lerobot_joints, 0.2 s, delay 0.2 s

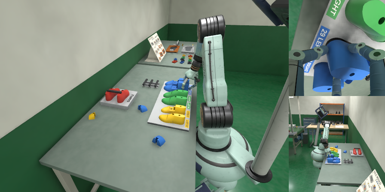R joints 117 25 112 33 51 -104, -168 -440 56, 20 -14 -97, 79 -56 25, 48, tips 0 -28 145, 30 16 146, -29 16 146. Torso joints 120. Base. Camera 425 396 598, -25 -81 -54, -95 30 -1
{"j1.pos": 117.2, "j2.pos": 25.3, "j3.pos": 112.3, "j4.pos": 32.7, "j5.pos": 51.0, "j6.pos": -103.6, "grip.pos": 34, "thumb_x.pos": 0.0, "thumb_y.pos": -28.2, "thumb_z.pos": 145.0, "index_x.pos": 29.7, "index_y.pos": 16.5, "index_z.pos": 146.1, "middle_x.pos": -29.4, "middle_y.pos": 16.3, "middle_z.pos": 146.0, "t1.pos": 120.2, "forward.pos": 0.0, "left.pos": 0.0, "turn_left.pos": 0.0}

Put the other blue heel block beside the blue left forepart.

{"j1.pos": 116.9, "j2.pos": 26.1, "j3.pos": 112.9, "j4.pos": 33.6, "j5.pos": 49.6, "j6.pos": -104.4, "grip.pos": 23, "thumb_x.pos": 0.0, "thumb_y.pos": -26.0, "thumb_z.pos": 144.2, "index_x.pos": 8.7, "index_y.pos": 13.3, "index_z.pos": 139.1, "middle_x.pos": -8.4, "middle_y.pos": 13.0, "middle_z.pos": 139.0, "t1.pos": 120.3, "forward.pos": -0.1, "left.pos": 0.1, "turn_left.pos": 0.0}
